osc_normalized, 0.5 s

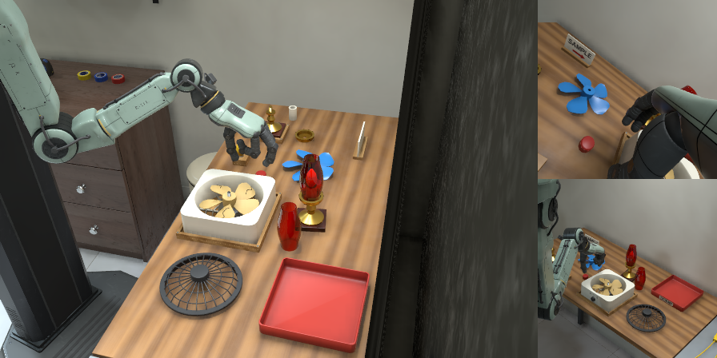R 484 296 100, 6 2 -100, 98 21 6, 67, tips 19 13 148, 31 99 150, 8 99 150, -13 48 79. Base. Camera 1110 -681 897, -41 69 -60, 88 48 -4

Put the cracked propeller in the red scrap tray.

[0.046, -0.664, 0.052, 0.002, 0.006, 0.067, -0.17, 0.000, 0.000, 0.000, 0.000, 0.000, 0.000, 0.000, 0.000, 0.000, 0.000, 0.000, 0.000, 0.000, 0.000, 0.000]
